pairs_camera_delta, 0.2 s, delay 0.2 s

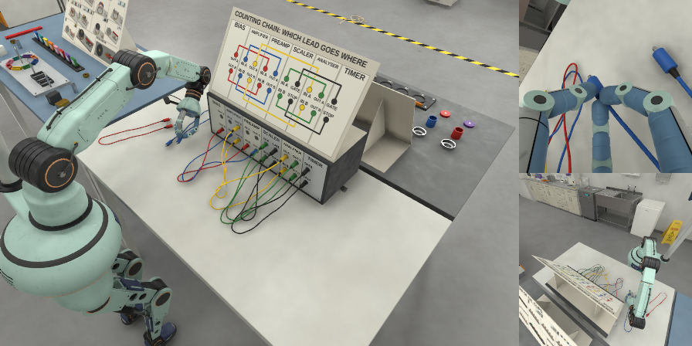R -295 -141 1342, -23 96 -16, 15 19 97, 8, tips 0 -19 147, 8 -2 141, -8 -2 140. Base. Camera 925, 0 -69 -72

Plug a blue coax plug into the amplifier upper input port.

position x=+26 y=-3 z=-30 rotation rx=-0.3 ry=-20.4 rz=-19.0 grip=+1 thumb thumb_x=+0 thumb_y=+0 thumb_z=+0 index index_x=-16 index_y=-1 index_z=-9 middle middle_x=+16 middle_y=-1 middle_z=-9 | base forward=+0 left=+0 turn_left=+0.0
